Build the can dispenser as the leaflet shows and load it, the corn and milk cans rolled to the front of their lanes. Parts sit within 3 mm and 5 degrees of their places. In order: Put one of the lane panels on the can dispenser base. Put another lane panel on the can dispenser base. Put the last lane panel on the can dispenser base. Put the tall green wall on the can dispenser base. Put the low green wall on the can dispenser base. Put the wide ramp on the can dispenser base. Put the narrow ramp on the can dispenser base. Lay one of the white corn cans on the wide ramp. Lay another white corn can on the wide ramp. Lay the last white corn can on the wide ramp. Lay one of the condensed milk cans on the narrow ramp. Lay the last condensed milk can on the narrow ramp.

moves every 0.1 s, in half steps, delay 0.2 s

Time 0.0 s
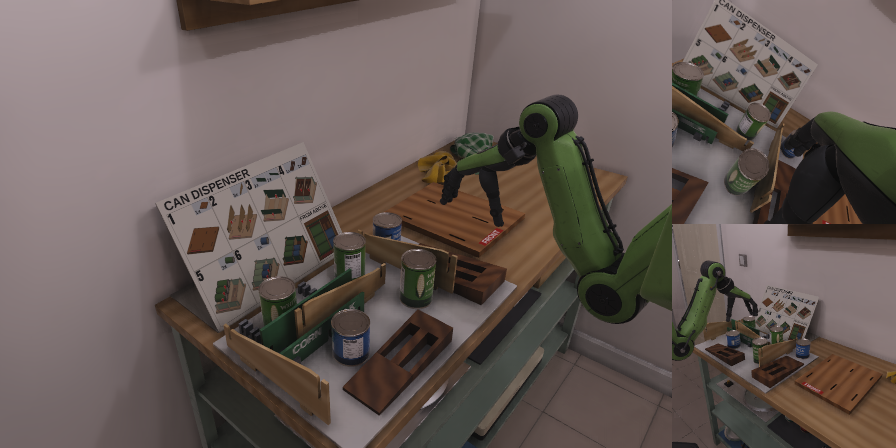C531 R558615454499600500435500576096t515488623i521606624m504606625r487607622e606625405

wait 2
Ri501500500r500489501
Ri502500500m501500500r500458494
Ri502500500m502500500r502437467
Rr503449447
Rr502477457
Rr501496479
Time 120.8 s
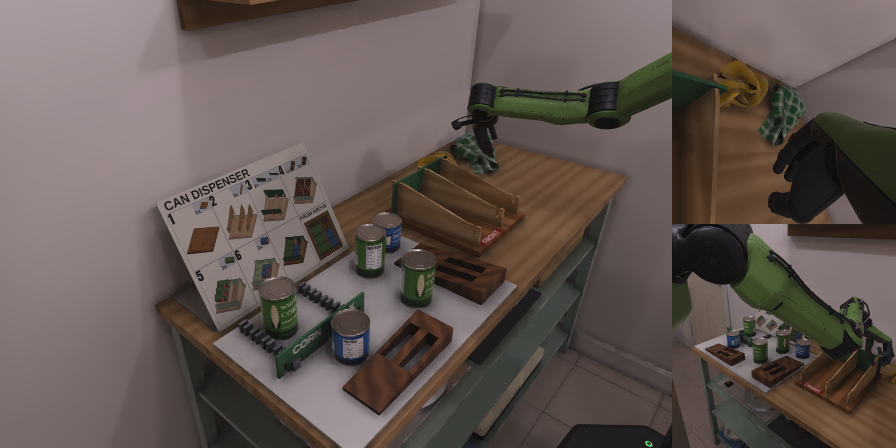C531 R602642585541591500501499600020t515530624i524564625m506564625r490540566e652594532

B500500567
R500500498 B500500572
B500500576
B500500579
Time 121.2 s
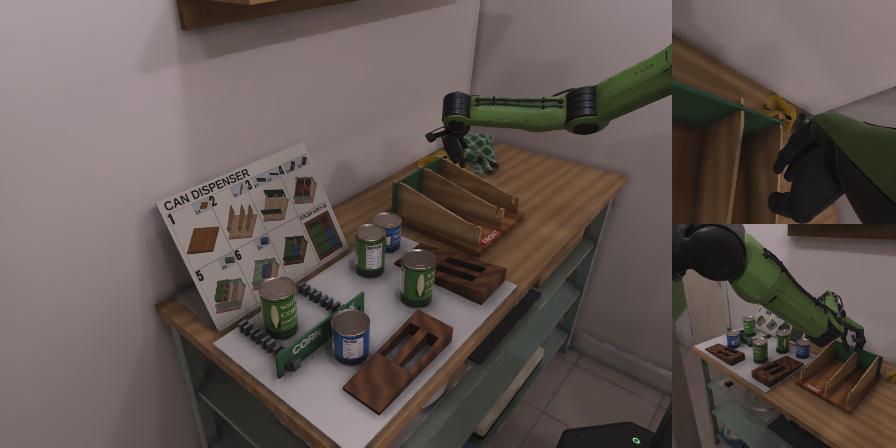C531 R572642564540591508481499598020t515530624i524564625m506564625r490540566e630594520

B500500581
B500500581
B500500578
B500500574
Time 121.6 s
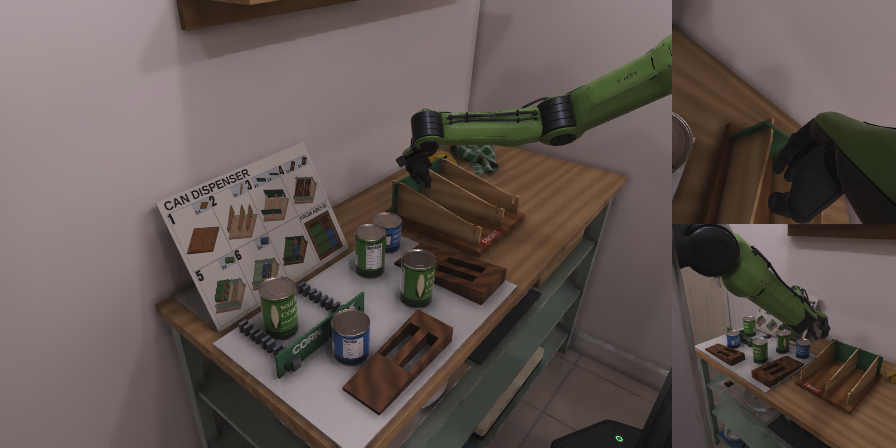C531 R543642531537591517459499591020t515530624i524564625m506564625r490540566e610594502

B500500570
B500500564
B500500556
B500500547
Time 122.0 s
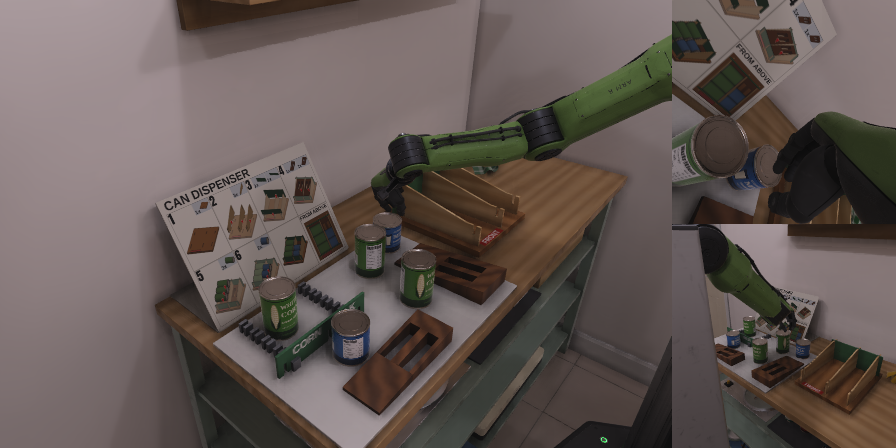C531 R526642501533591524442499581020t515530624i524564625m506564625r490540566e599594488

B500500537
R500500502 B500500526
B500500516
R501500504 B502500506
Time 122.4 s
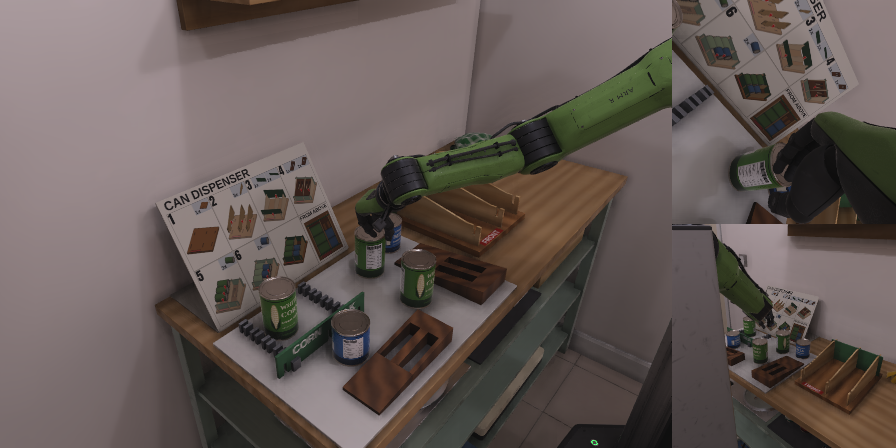C531 R517642475529591529431499572020t515530624i524564625m506564625r490540566e591594473

B510500500
B524500498
B539500499
B551500499
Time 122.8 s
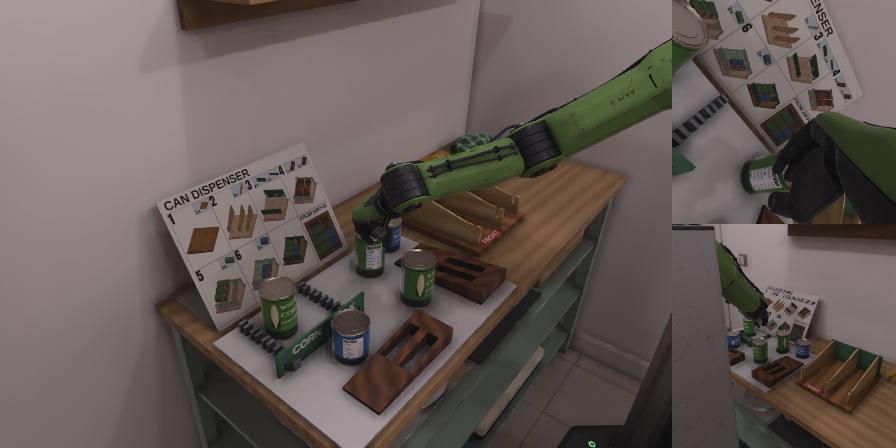C531 R515642470528591530429499570020t515530624i524564625m506564625r490540566e586594467

B557500499
B559500499
R502498502 B556500499
B549500499
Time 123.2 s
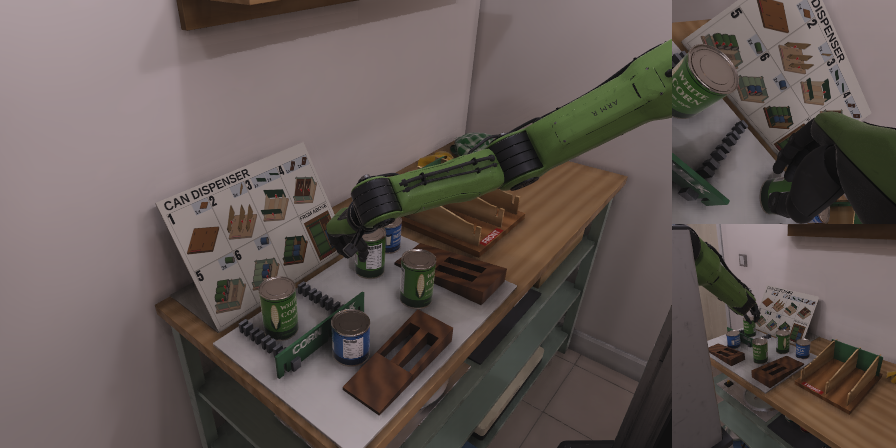C531 R498643454528591530429499570020t515530624i524564625m506564625r490540566e570594451

B537500500
B523500500
hold
hold
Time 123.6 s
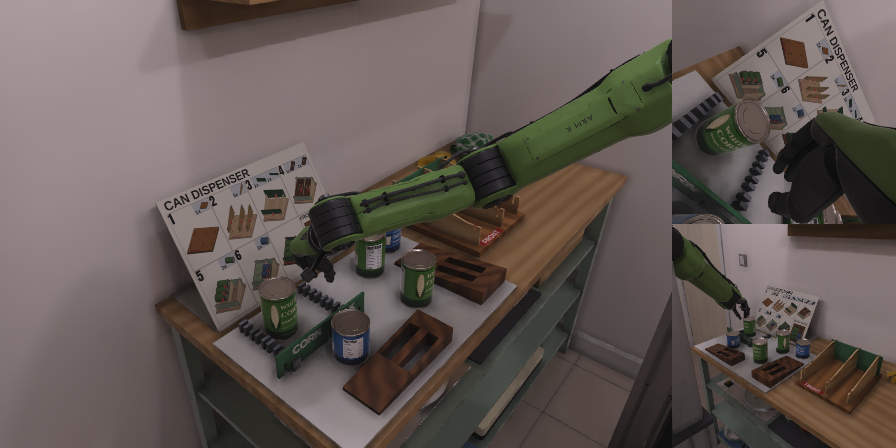C531 R485643440528591530429499570020t515530624i524564625m506564625r490540566e558594439

hold
R500500500500500500500
R497502496
hold
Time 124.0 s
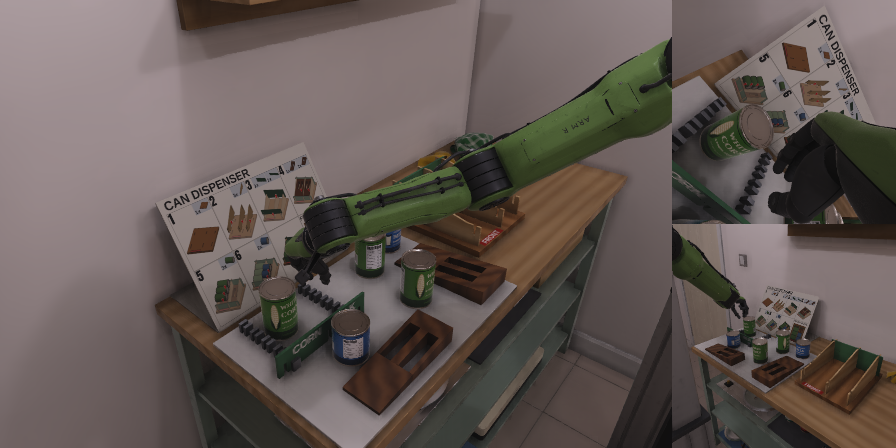C531 R485642441528591529429499570020t515530624i524564625m506564625r490540566e558594439

hold
hold
R498468488500498500500
R493438475
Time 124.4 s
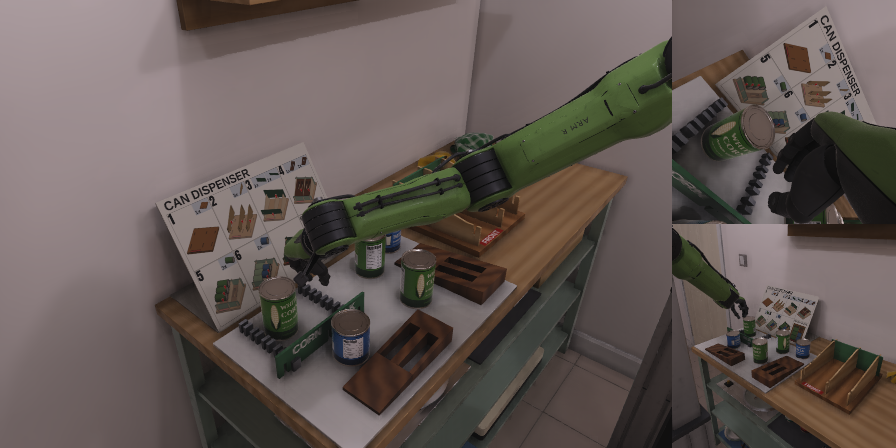C531 R485642440528591530429499570020t515530624i524564625m506564625r490540566e558594439

R494422469500496500500
R499428472500496500500
R501456484
R501484496
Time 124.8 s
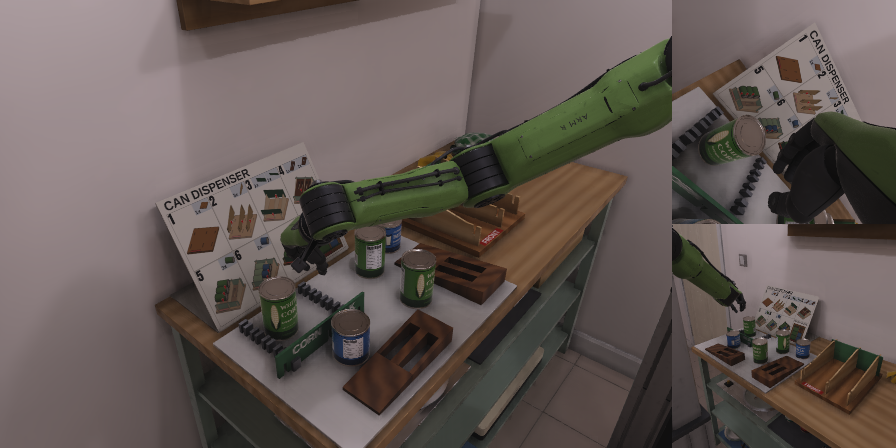C531 R484630435527591530427499569020t515530624i524564625m506564625r490540566e555591439

hold
hold
hold
hold
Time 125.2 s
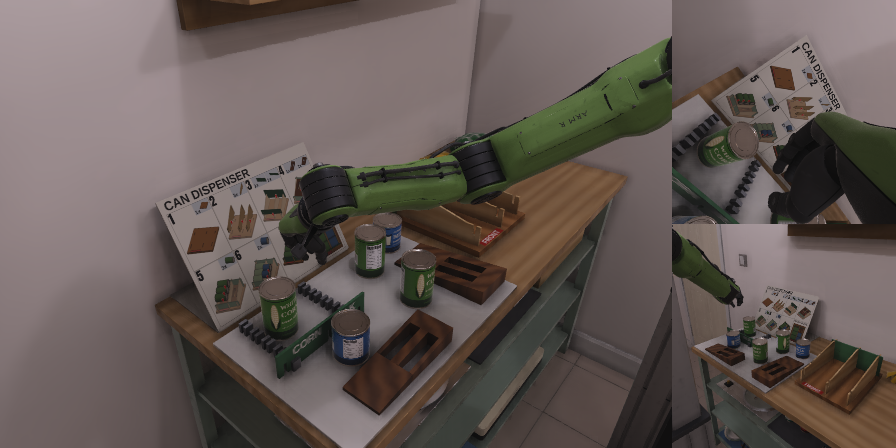C531 R484626434527591530427499568020t515530624i524564625m506564625r490540566e555590439

R502504498
R500514498e500514500
R500530500e500530500
R500542500e500542500
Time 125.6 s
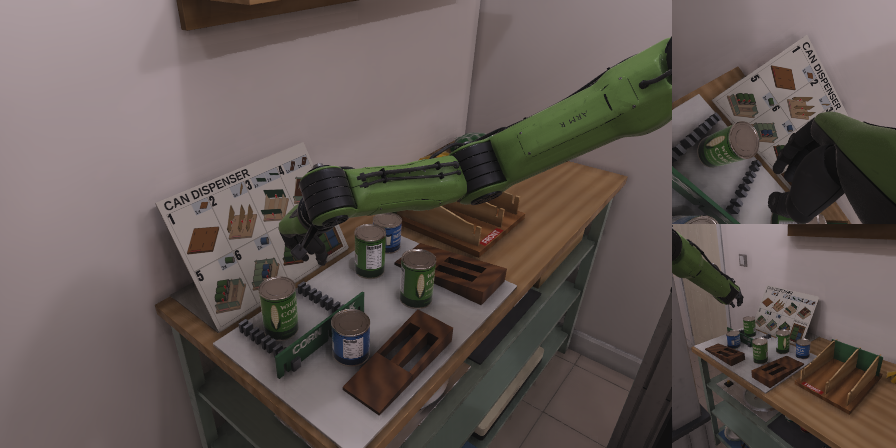C531 R484627434527591530427499568020t515530624i524564625m506564625r490540566e555591439

R500552500e502546500
R500554500e502548500
R500550498e502546500
R500546498e500546500
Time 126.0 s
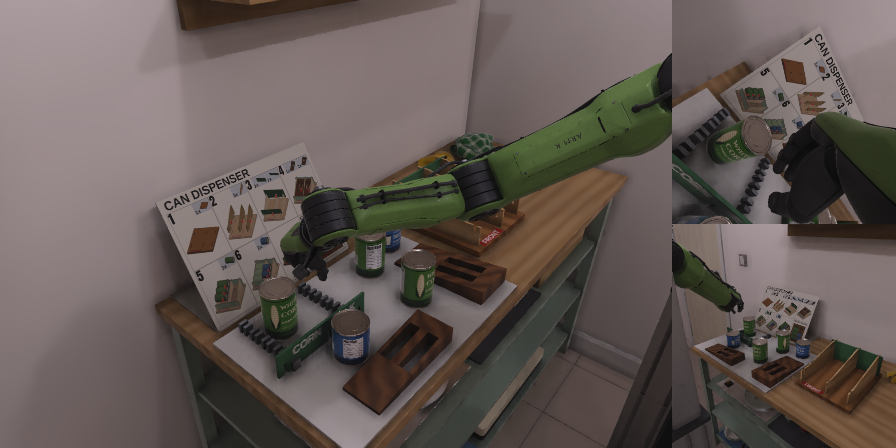C531 R484638434527591530427499568020t515530624i524564625m506564625r490540566e555601439

R500544498e500544500
R500542500e500544500
R500542500e500544500
R500540500e500544500
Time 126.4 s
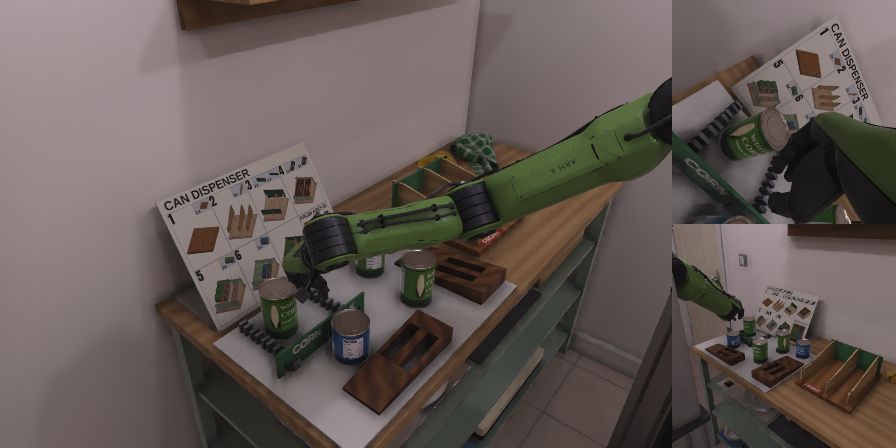C531 R484648434527591530427499568020t515530624i524564625m506564625r490540566e555611439

R500528498e498536500
R500512498
hold
hold
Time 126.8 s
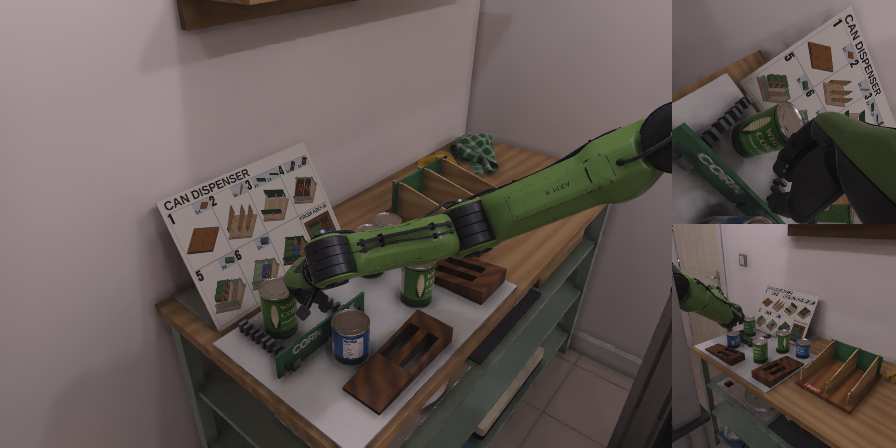C531 R484654434527591530427499568020t515530624i524564625m506564625r490540566e555618439

hold
hold
R500502500
R500508500e500510500
R500524500e500524500
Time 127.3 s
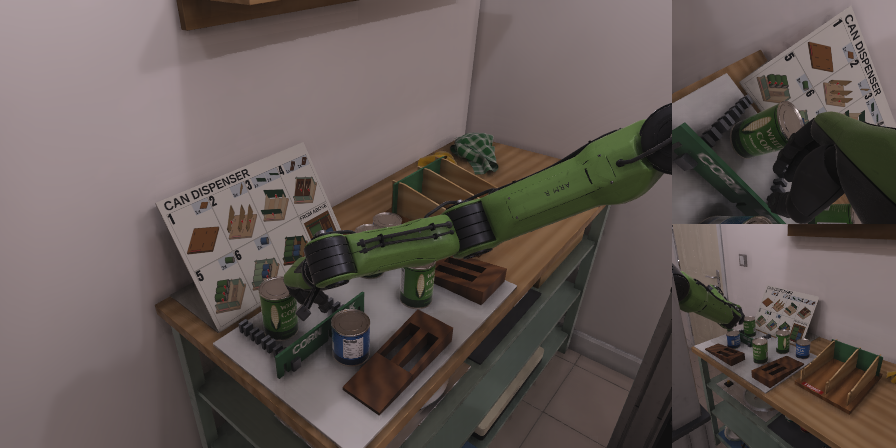C531 R484654434527591530427499568020t515530624i524564625m506564625r490540566e555618439

R500540500e500538500
R500550500e502546500
R500556500e502548500
R500550498e502546500
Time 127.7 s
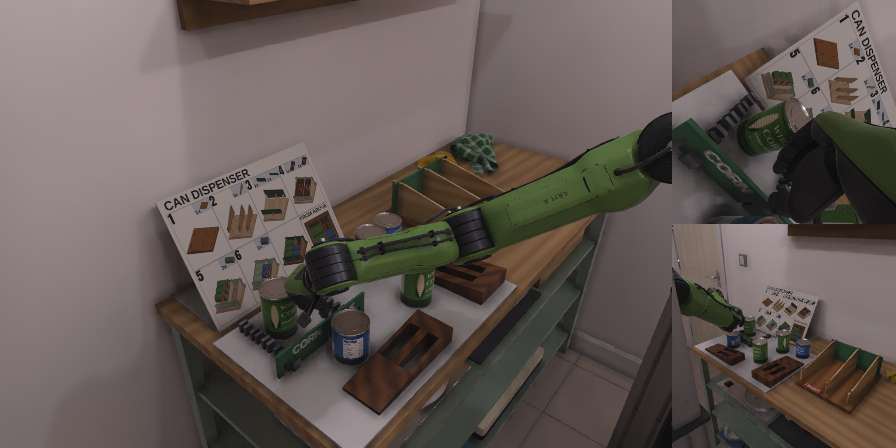C531 R484659434527591530427499568020t515530624i524564625m506564625r490540566e555623439

R500544498e500544500
R500532498e498540500
R500514500
hold
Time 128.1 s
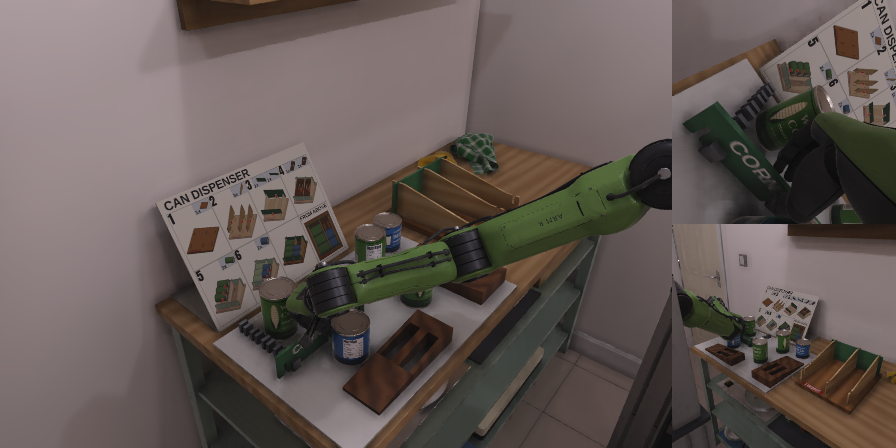C531 R484670434527591530427499568020t515530624i524564625m506564625r490540566e555633439

hold
hold
hold
Rt500502500i500497500m500497500
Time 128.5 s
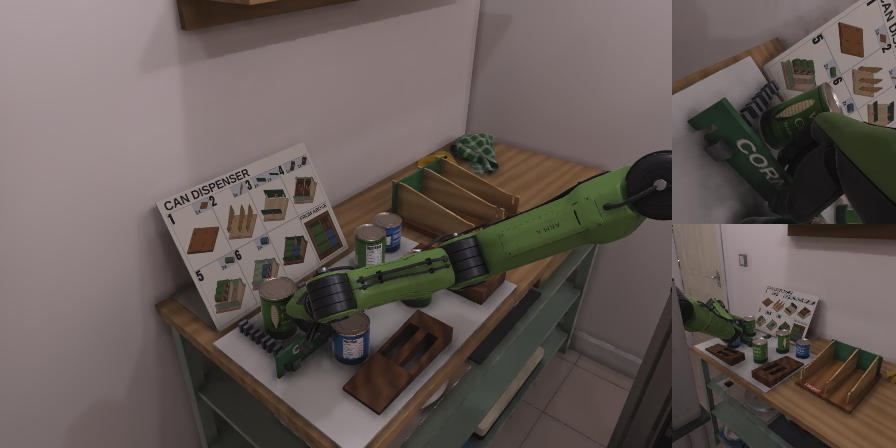C531 R484672434527591530427499568020t515530624i524564625m506564625r490540566e555636439

Rt500504500i500495500m500495500
hold
R500502500t500503500i500495500m500495500
R500502500t500503500i500495500m500495500
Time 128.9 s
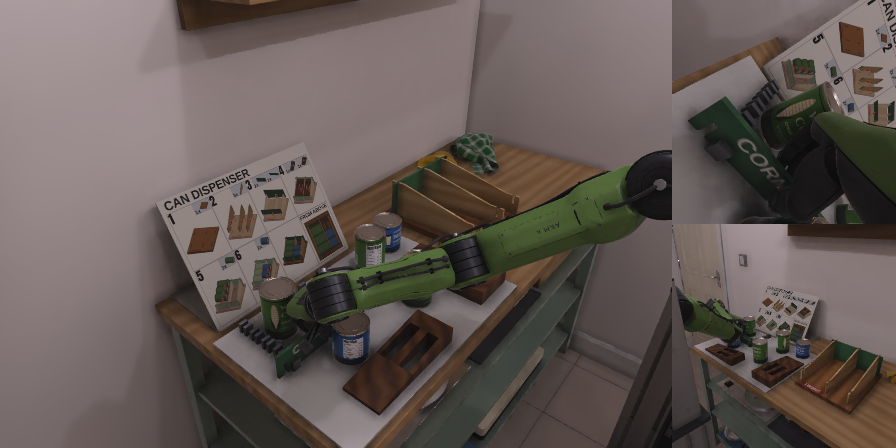C531 R484672434527591530427499568014t515532624i524561625m506561625r490540566e555636439

Ri500495500m500495500
Rt500503500i500495500m500495500
Rt500503500i500495500m500495500
Rt500500501i499498500m500499500
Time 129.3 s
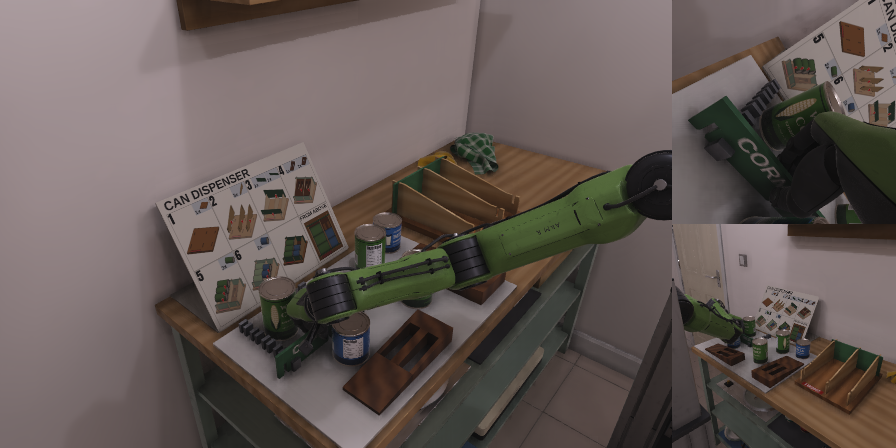C531 R484672434527591530427499568005t515535624i524555626m507555625r490540566e555636439

Rt500506498i498496498m499497498r500500499
Rt501514495i498493497m499494496r500500497
Rt502520492i498491496m499491495
Rt502518493r500500497
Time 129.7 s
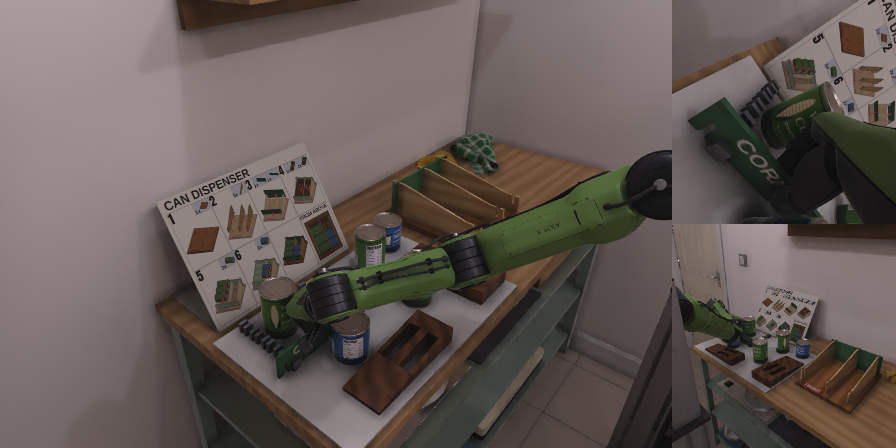C531 R484672434527591530427499568003t515536624i523553626m506554625r490540565e555636439

Rt502518493i498490496m499490495r500500497
hold
Rr500500497
hold
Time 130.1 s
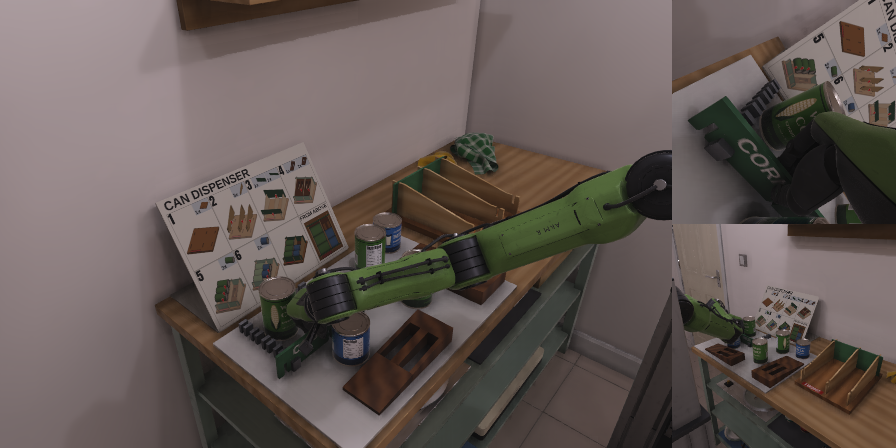C531 R484672434527591530427499568001t515537624i524553625m506553625r490540561e555636439

Ri497490496r500501497
hold
hold
Rr500498500
hold
hold
Rr500498501
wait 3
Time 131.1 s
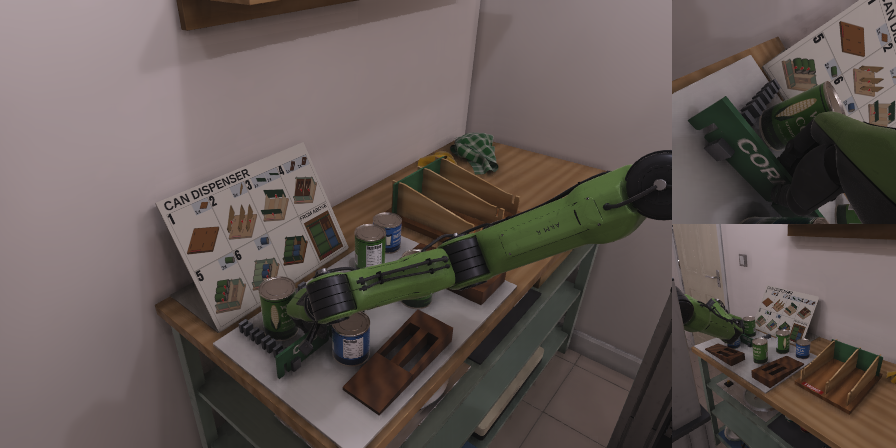C531 R484672434527591530427499568001t515537624i524553625m506553625r490538559e555636439

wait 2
R502496498
R502490498e500492500
R500480498e500482500
R500468498e500470500
R502460500e500462500
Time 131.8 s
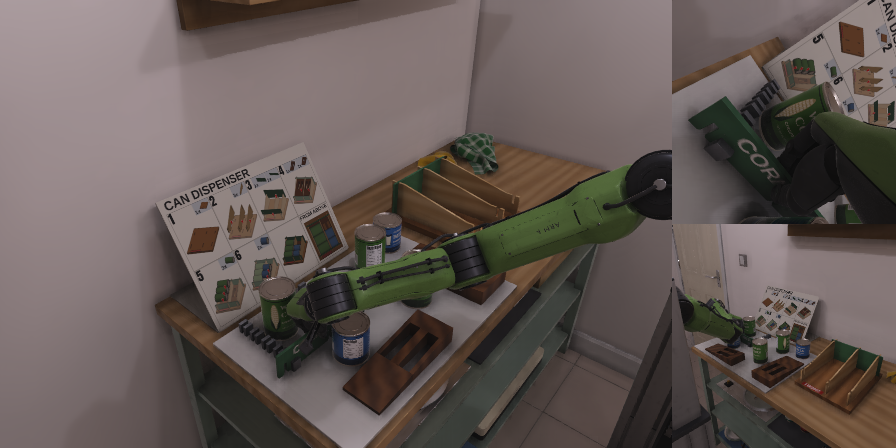C531 R484671434527591530427499568001t515537624i524553625m506553625r490538559e555635439

R502452500e500456500
R502448500e498454500
R500448500e498454500
R500456500e500456500
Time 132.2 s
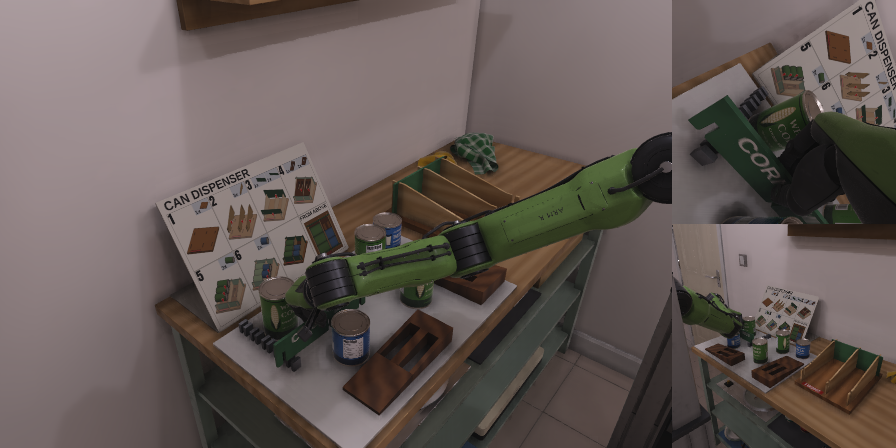C531 R484663434527591530427499568001t515537624i524553625m506553625r490538559e555628439

R500456500e500456500
R500456500e500456500
R500458500e500458500
R502458500e500460500
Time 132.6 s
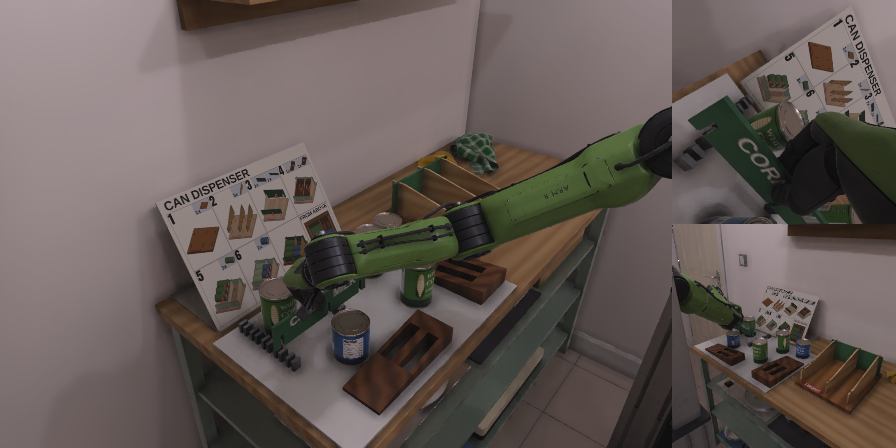C531 R484653434527591530427499568001t515537624i524553625m506553625r490538559e555618439

R502458500e500460500
R500456500e500458500
R500460500e500458500
R500458500e500458500
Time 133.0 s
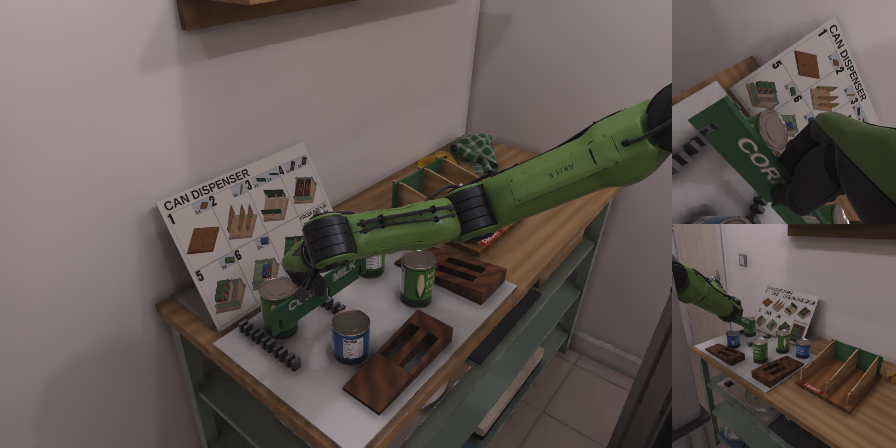C531 R484643434527591530427499568001t515537624i524553625m506553625r490538559e554607439

R502458500e500458500
R500456500e500458500
R500458500e500458500
R500458500e500458500
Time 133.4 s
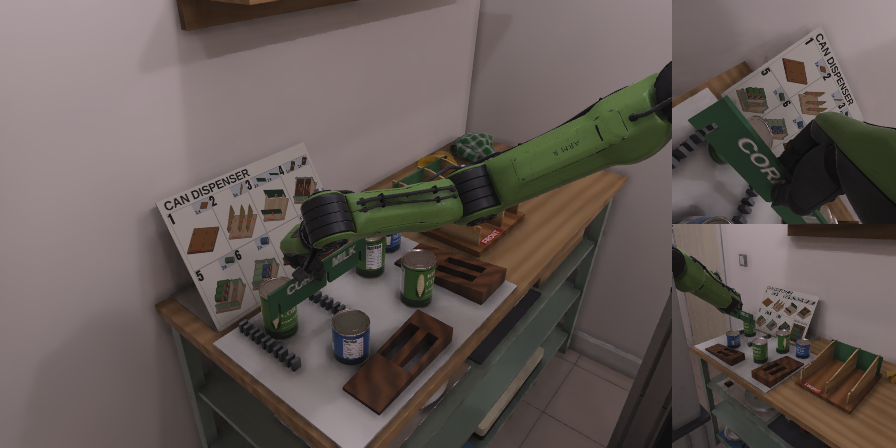C531 R484635434527591530427499568001t515537624i524553625m506553625r490538559e555600439

R502458500e500458500
R502456500e500458500
R502458500e500458500
R500458500e500458500
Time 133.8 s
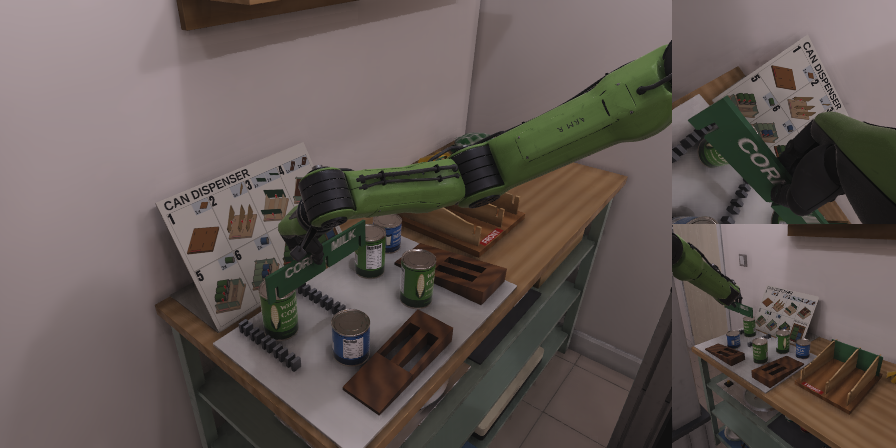C531 R484626434527591530427499568001t515537624i524553625m506553625r490538559e555591439

R500462500e500460500
R500468500e502462500
R502480500e502474500
R502490500e502488500
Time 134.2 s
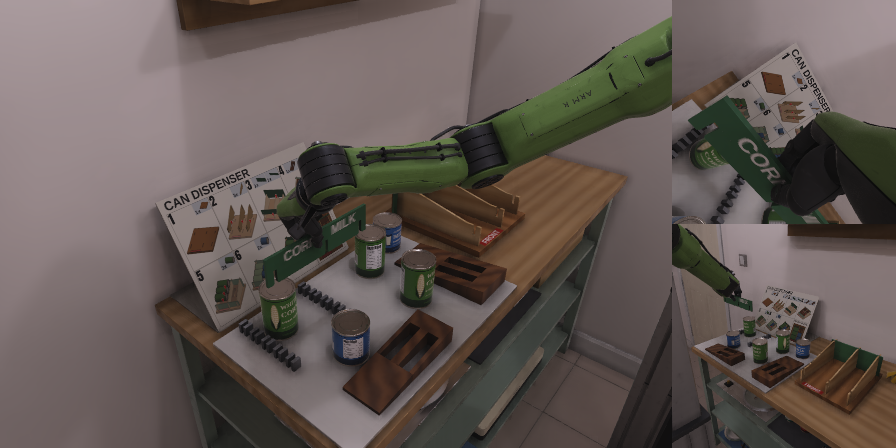C531 R484617434527591530427499568001t515537624i524553625m506553625r490538559e555582439

hold
hold
hold
B500500496
B500500489
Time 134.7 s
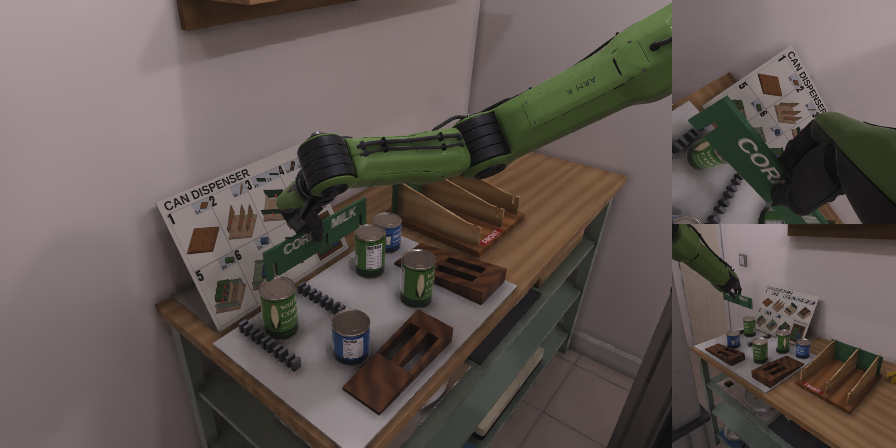C531 R484615434527591530427499568001t515537624i524553625m506553625r490538559e555579439

R500498500 B500500479
B500500469
B500500460
R500500502 B500500452
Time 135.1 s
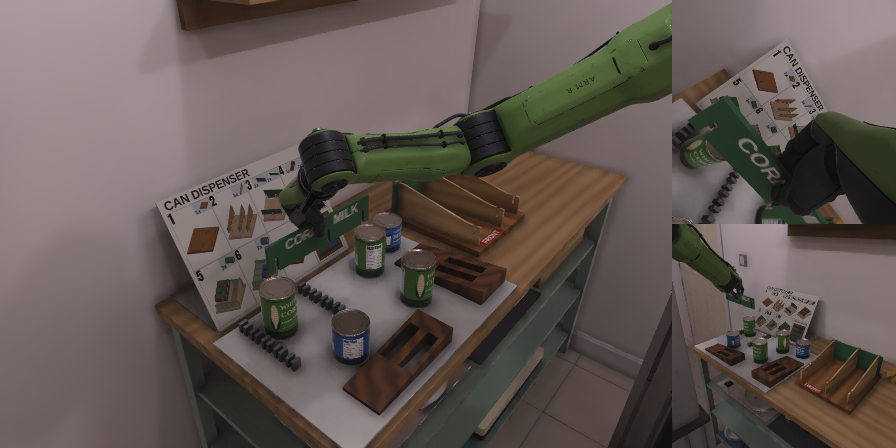C531 R486614441528591529430499571001t515537624i524553625m506553625r490538559e557579445

B500500445
R502498502 B500500438
B500500432
B500500427
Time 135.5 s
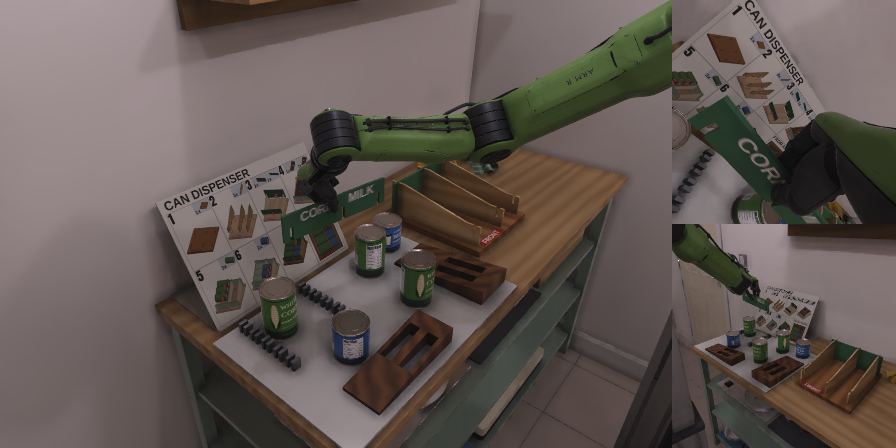C531 R494614467532591525441499581001t515537624i524553625m506553625r490538559e567578461

B500500423
B500500420
R500498500 B500500418
B500500417
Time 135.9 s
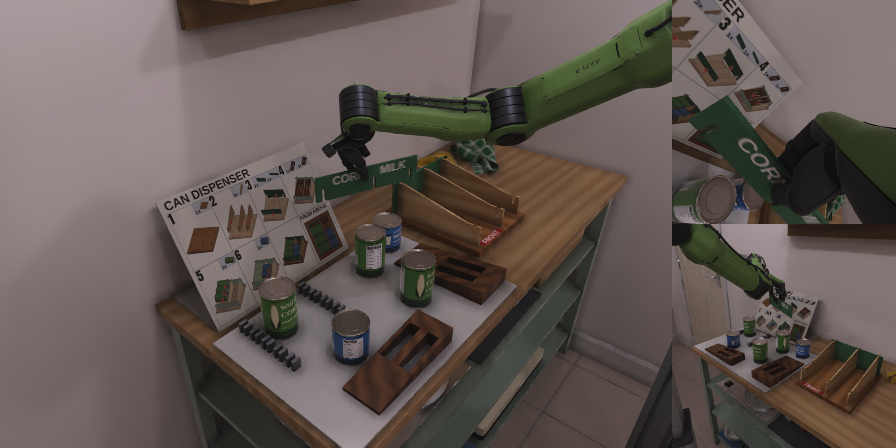C531 R511614498537591518458499591001t515537624i524553625m506553625r490538559e579578475

B500500418
R502500500 B500500419
B500500422
B500500426
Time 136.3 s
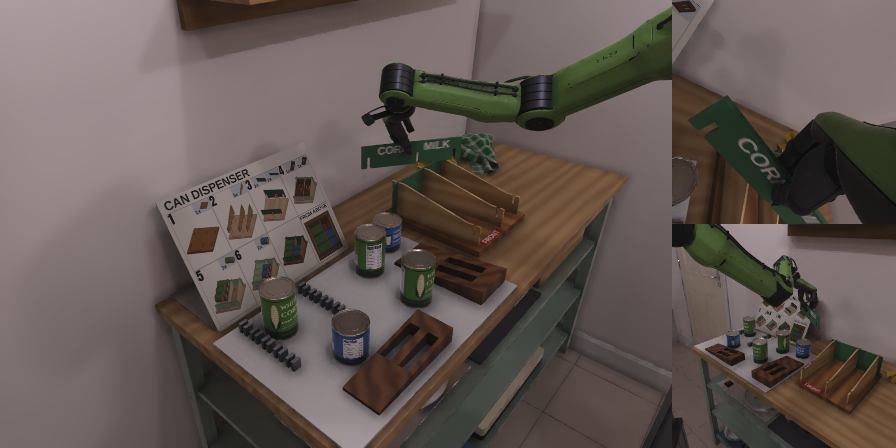C531 R540614532540591508481499598001t515537624i524553625m506553625r490538559e600578493

B500500431
B500500437
R500498498 B500500443
B500500451
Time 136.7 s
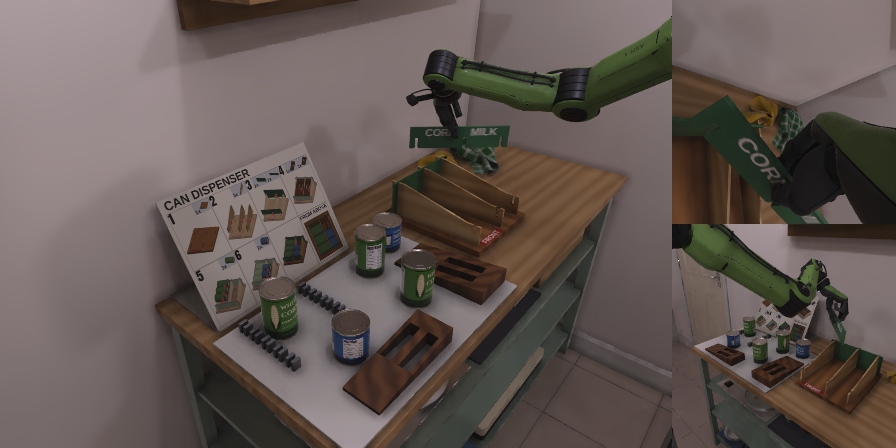C531 R577615557541591498506499600001t515537624i524553625m506553625r490538559e628578506

B500500459
R500498498 B500500468
B500500477
R497498496 B500500486
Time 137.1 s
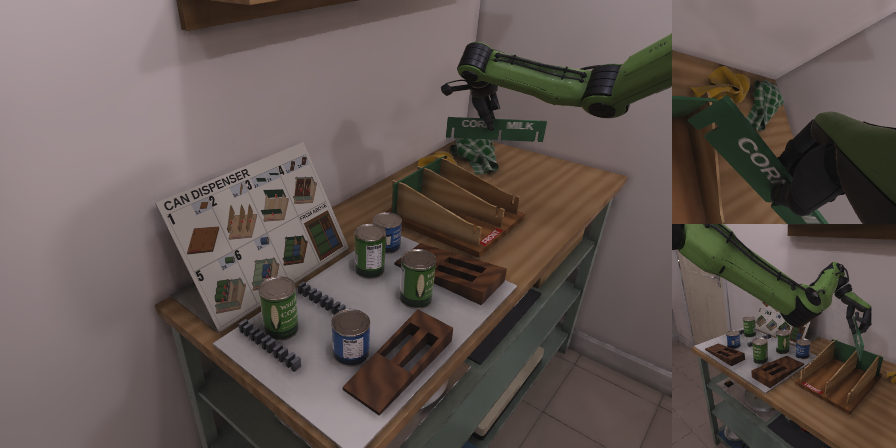C531 R598614567540591493519499598001t515537624i524553625m506553625r490538559e640578509

hold
hold
hold
hold
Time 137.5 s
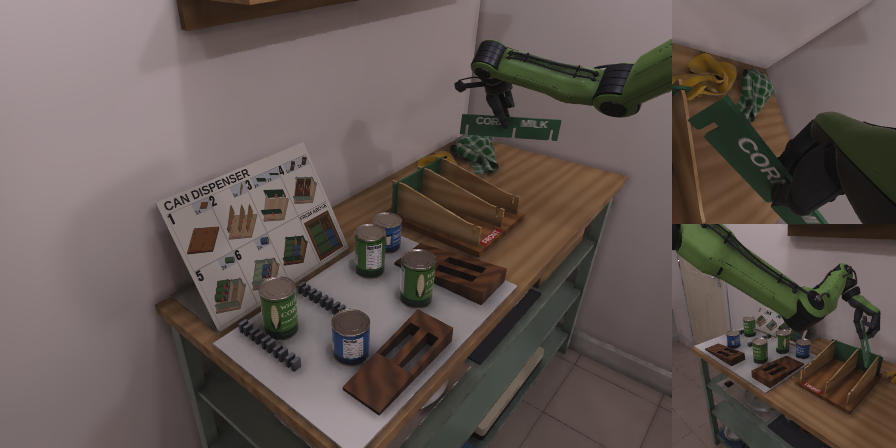C531 R606614569540591491523499597001t515537624i524553625m506553625r490538559e646578510

hold
R494514489500486500500
R486532476502470498500
R481546465502458498500
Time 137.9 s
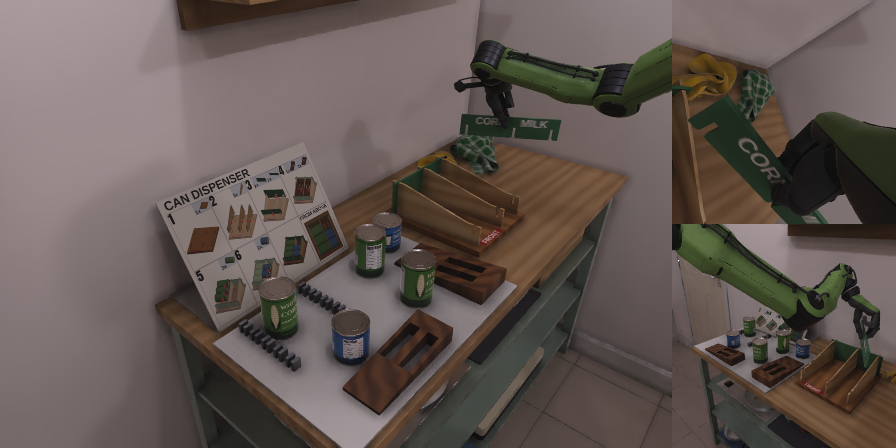C531 R606614569540591491523499597001t515537624i524553625m506553625r490538559e645578510

R480552459502450498500
R479554453502446498500
R481552449500444500500
R483552442500444500500
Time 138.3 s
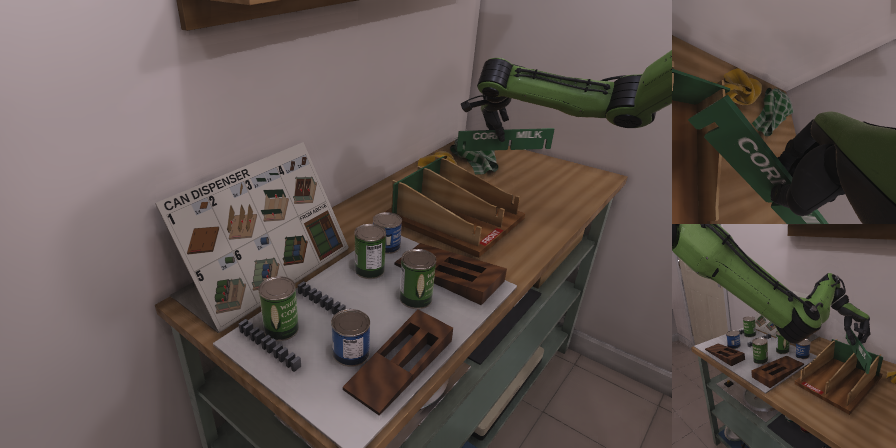C531 R602625562542591507489498599001t515537624i524553625m506553625r490538559e656586504

R488550435500444502500
R491546428498444502500
R491538428498446502500
R493530440498456502500
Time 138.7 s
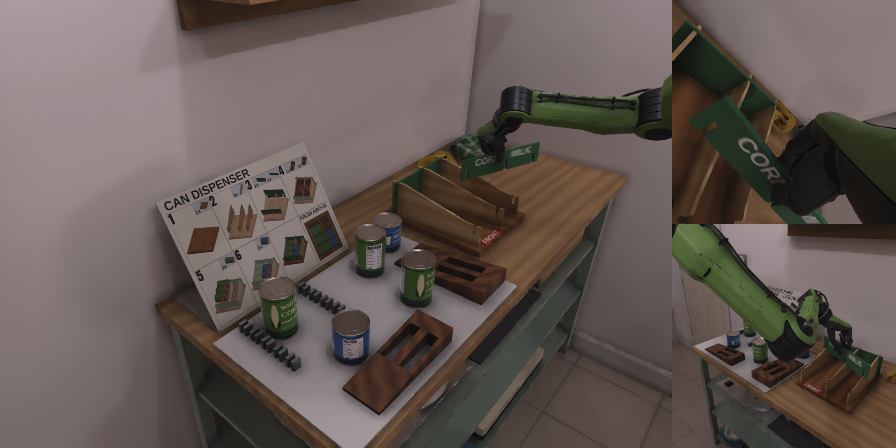C531 R598635549535590524450497586001t515537624i524553625m506553625r490538559e670589499

R494522456498470502500
R495514474498484500500
hold
hold
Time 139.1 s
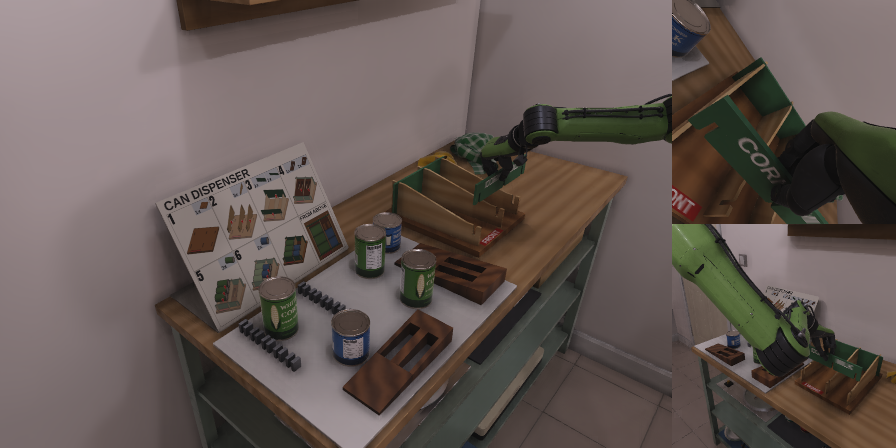C531 R597640539527591532428497569001t515537624i524553625m506553625r490538559e677590496

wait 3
R500500500
hold
R500500500
hold
hold
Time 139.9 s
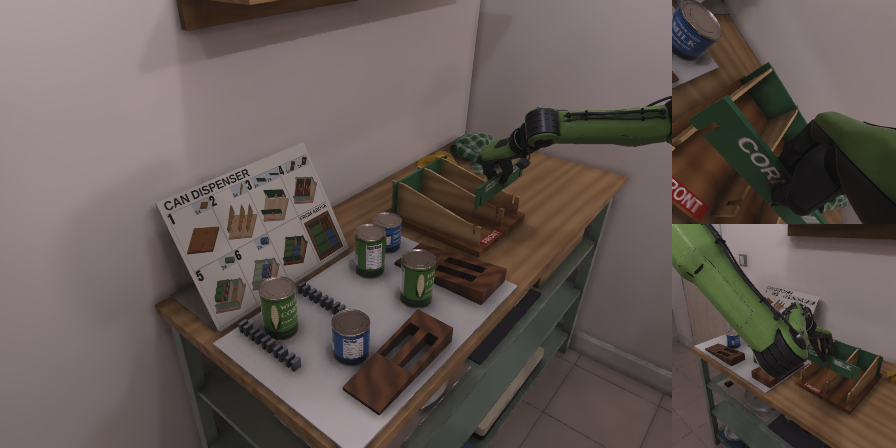C531 R597641538526591532427498568001t515537624i524553625m506553625r490538559e677590496

R500504500
R500516500e502516500
R500532500e502532502
R500548498e502544500
R500554498e499548496
R500552498e500548498
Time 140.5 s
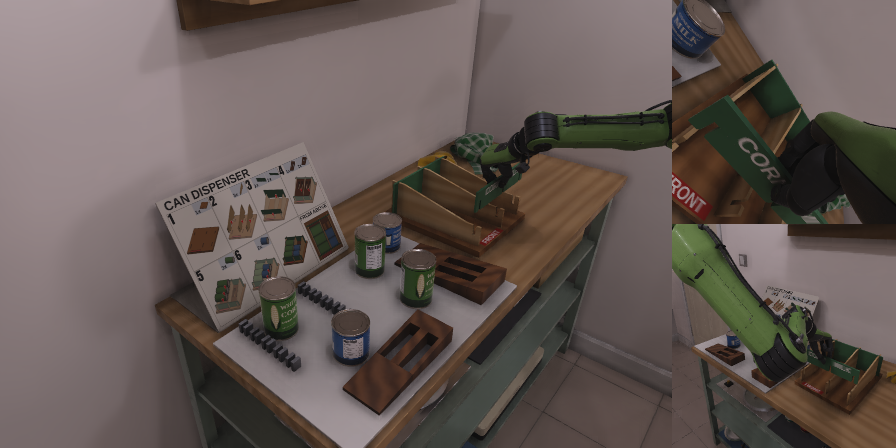C531 R597646538526591532427498568001t515537624i524553625m506553625r490538559e677596496

R498546500e500544500
R498540500e500542502
R500530498e503538504
R500514498
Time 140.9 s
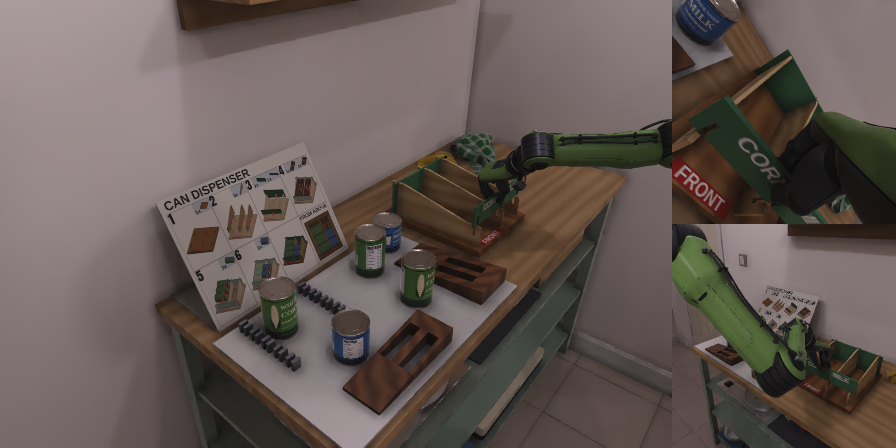C531 R597657538526591531426498568001t515537624i524553625m506553625r490538559e677607495

hold
hold
hold
hold
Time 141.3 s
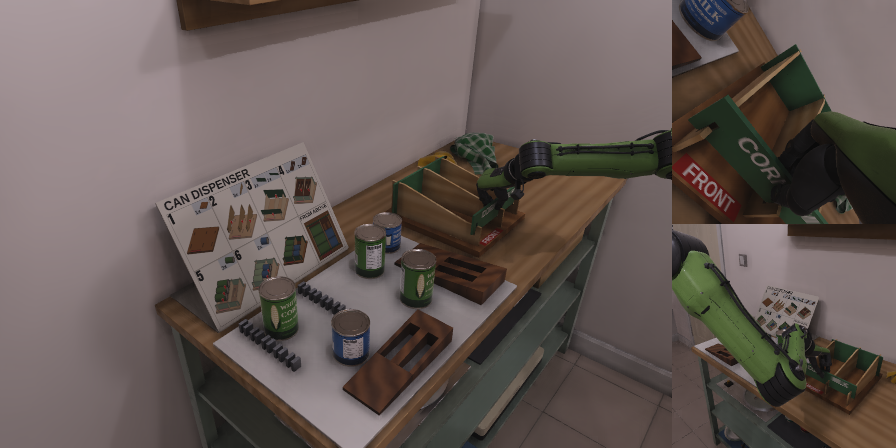C531 R597660538526591532427498568001t515537624i524553625m506553625r490538559e677609496

hold
R500502500
hold
R500502500
R500504500e502506502
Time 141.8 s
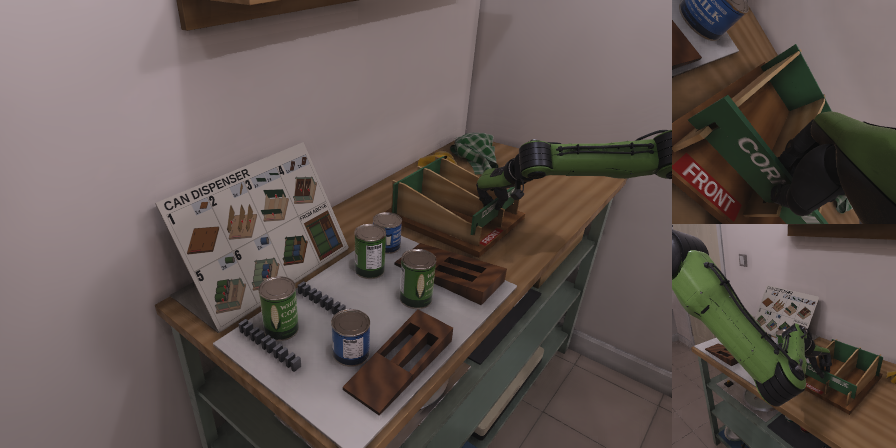C531 R597660538526591532427498568001t515537624i524553625m506553625r490538559e677609496

R500506498e502508502
R500506498e502508502
R500506500e502506500
R500508500e502508500
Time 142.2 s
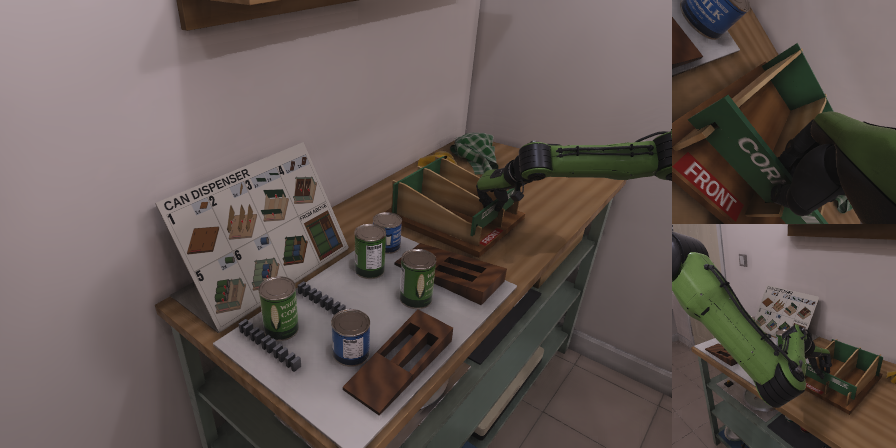C531 R597661538526591532427498568001t515537624i524553625m506553625r490538559e677610496

R500508500e500508500
R500508500e500510500
R500510500e502510500
R500510500e502510500
